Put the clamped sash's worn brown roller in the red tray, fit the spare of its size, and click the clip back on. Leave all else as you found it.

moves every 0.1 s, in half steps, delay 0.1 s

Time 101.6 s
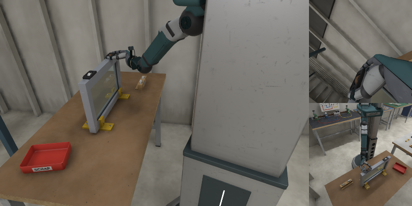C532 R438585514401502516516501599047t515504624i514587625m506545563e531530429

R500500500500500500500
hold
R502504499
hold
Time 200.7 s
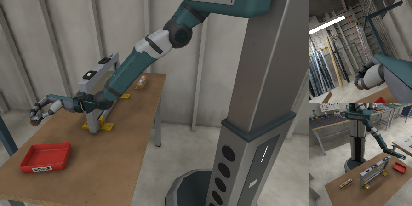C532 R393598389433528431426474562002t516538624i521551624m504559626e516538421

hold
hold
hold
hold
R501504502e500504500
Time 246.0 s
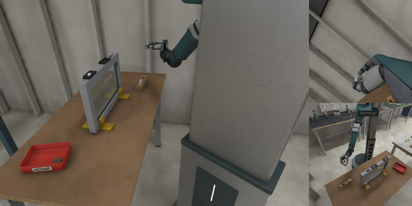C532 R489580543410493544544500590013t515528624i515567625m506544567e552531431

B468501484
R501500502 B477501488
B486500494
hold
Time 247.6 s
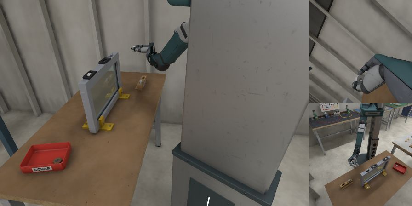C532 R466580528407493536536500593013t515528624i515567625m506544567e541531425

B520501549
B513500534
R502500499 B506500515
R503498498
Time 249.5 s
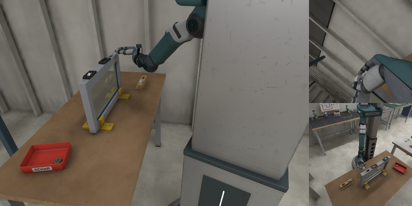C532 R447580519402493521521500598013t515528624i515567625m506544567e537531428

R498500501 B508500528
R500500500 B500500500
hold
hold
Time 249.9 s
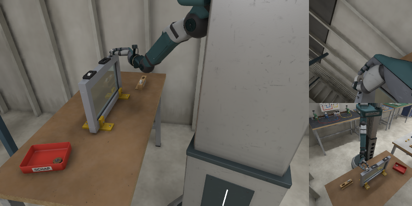C532 R441580515402493516516500599013t516527624i515567625m506544567e535531429

hold
hold
hold
hold
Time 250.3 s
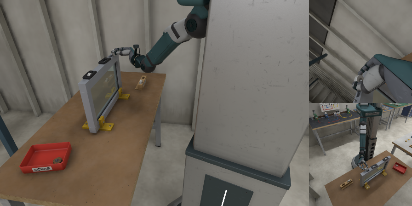C532 R443580517402493518518500598013t516527624i515567625m506544567e536531428

hold
hold
hold
hold
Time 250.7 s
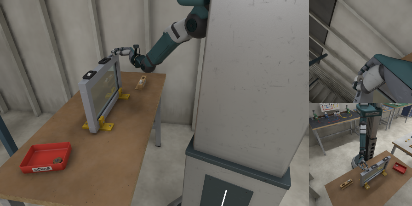C532 R443580516402493518518500598013t516527624i515567625m506544567e536531428

hold
hold
hold
hold
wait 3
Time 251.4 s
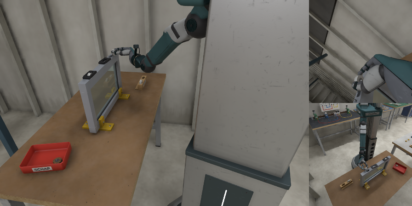C532 R443580516402493518518500598013t516527624i515567625m506544567e536531428

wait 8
B501500504
B503500511
B505500515
B503500511
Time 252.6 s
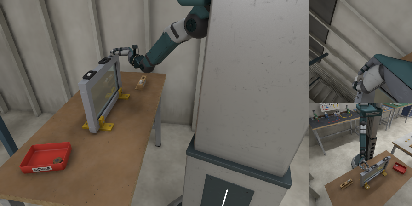C532 R441580515401493516516500599013t516527624i515567625m506544567e536531429

hold
hold
hold
hold
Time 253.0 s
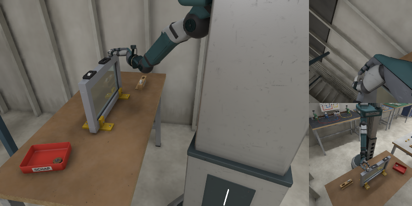C532 R439580513401493514514500599013t516528624i515567625m506544567e535531429

hold
hold
hold
hold
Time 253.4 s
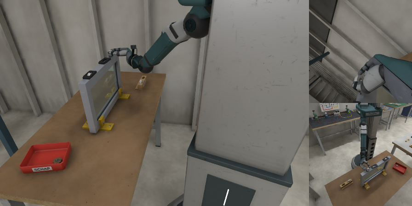C532 R439580513401493514514500599013t516528624i515567625m506544567e535531429

hold
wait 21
B500500498
hold
hold
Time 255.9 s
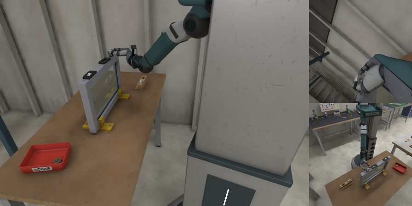C532 R439580513401493514514500599013t516527624i515567625m506544567e535531429

hold
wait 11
R500504500e500504500
R500510500e500510500
R500510500e500512500
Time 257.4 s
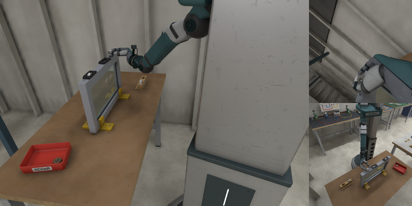C532 R440580514401493515515500599013t516528624i515567625m506544567e535532429

hold
hold
hold
B501500502
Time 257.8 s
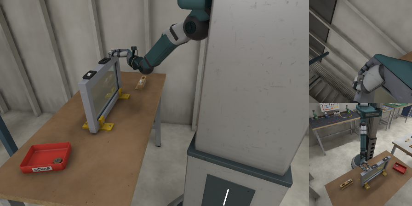C532 R440582514401493515515500599013t516528624i515567625m506544567e535533429

B504500504
B504500504
hold
hold
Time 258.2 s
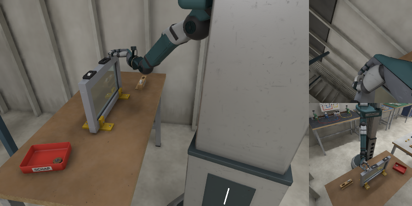C532 R439582514401493514514500599013t516528624i515567625m506544567e535533430

hold
hold
Rt500502500i500498500
Rt500501501i500500501m500500508
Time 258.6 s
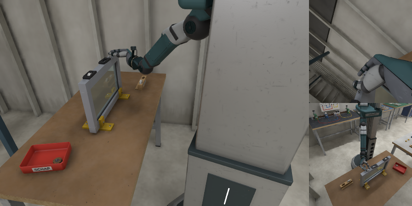C532 R439582514401493514514500599008t516531623i516564624m506544567e535533429

Ri500499501
Rt499502501i500498501
Rt499504500i500496500
Rt499505500i500495500
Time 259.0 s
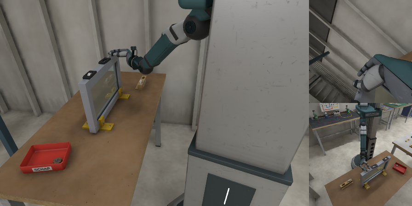C532 R439582514401493514514500599006t516532624i516563625m506544574e535533429

Rt500505500i500495500
Rt500504500i500495500
Rt500505500i500495500
Rt500489500i499510500
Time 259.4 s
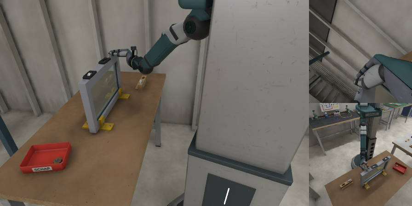C532 R439582514401493514514500599000t515537625i516558626m506544575e535533429

Rt500477500i499521500
Rt501470500i500529500
Rt500467499i499533499
Ri500522499
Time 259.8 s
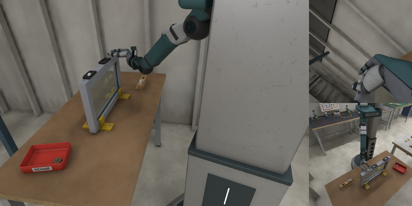C532 R439582514401493514514500599025t515519625i515575626m506544575e535533429

Ri500512499
Rt500495500
hold
hold
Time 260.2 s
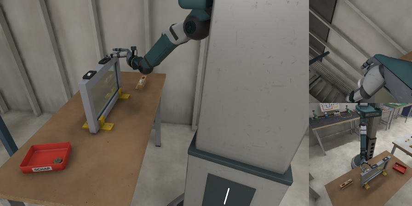C532 R439582514401493514514500599059t515496624i515597625m506544575e535533429

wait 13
R500498500
R500492500e500494500
R500488500e500488500
R502490499e500490500
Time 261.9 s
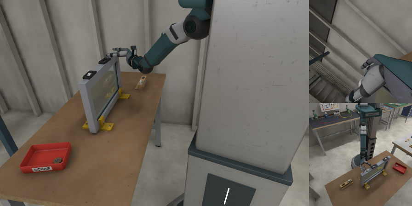C532 R439581514401493514514500599060t515496625i515597625m506544575e535533429

Re500496500
hold
hold
R500500500
B500500493
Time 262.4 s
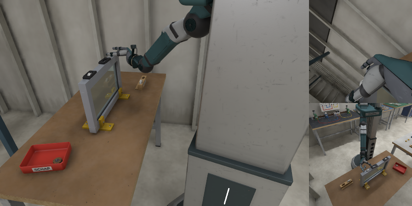C532 R439580514401493514514500599060t515496625i515597625m506544575e535531430

B500500478
R501500502 B500500464
R502500503 B500500462
B500500474
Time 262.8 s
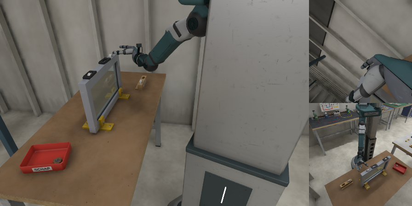C532 R447580521402493520520500598060t515496625i515597625m506544575e538531432

R499500498 B497500490
R498498497 B487500499
B472500500
R498498494 B458500499
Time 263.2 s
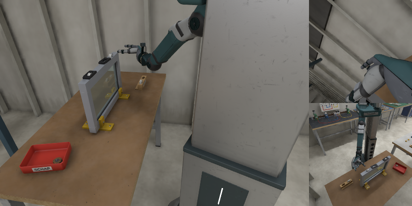C532 R453580524403493524524500597060t515496625i515597625m506544575e539531431

B448500499
B444500498
B445500498
B451500498
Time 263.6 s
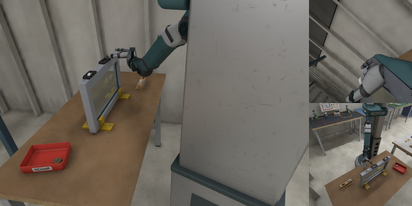C532 R443580507403493524524500597060t515496625i515597625m506544575e529531413

B462500498
B476500499
hold
hold
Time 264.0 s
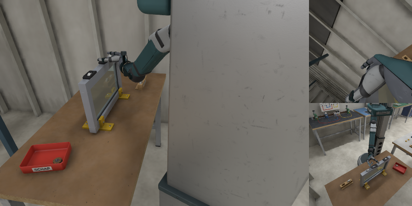C532 R434580493403493525525500597060t515496625i515597625m506544575e521531399

hold
hold
hold
hold
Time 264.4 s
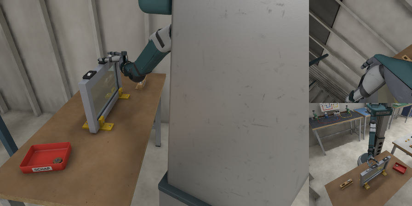C532 R435580493403493525525500597060t515496625i515597625m506544575e520531399

hold
hold
hold
hold
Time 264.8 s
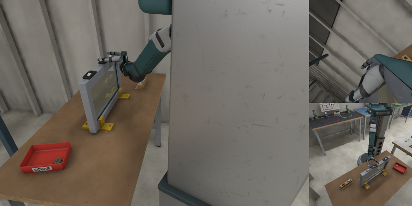C532 R435580493403493525525500597060t515496625i515597625m506544575e520531399

hold
hold
hold
hold
hold
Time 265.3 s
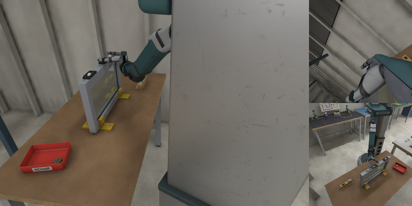C532 R435580493403493525525500597060t515496625i515597625m506544575e520531399

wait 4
Rt500502500i500497500
Rt500504501i500495501m500500499
Rt500501500i500498500
Rt500504501i500495501
Rt500512501i500487501m500500497
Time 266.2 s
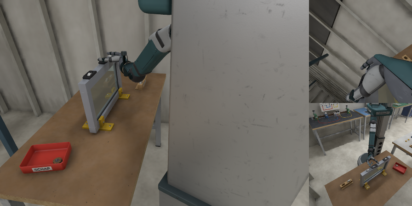C532 R435580493403493525525500597055t515498625i515594626m506544574e520531399

Rt500499500i500501500m500500501
Rt500503500i500497500m500499500
Rt500495499i500508499m500500502
Rt500497499
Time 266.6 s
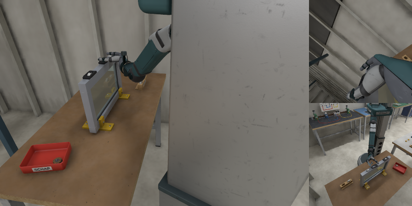C532 R435580493403493525525500597049t515502626i515589626m506544574e520531399

hold
hold
R500502500e500502500
R500512500e500512500
R500522500e500524500
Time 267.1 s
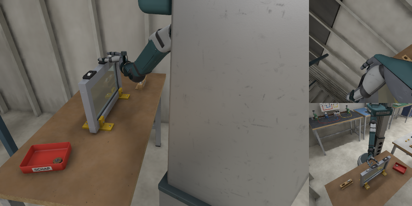C532 R435580493403493525525500597054t515499625i515594626m506544574e520531399

R500526500e502528499
R500518500e502520499
Re500508500
hold
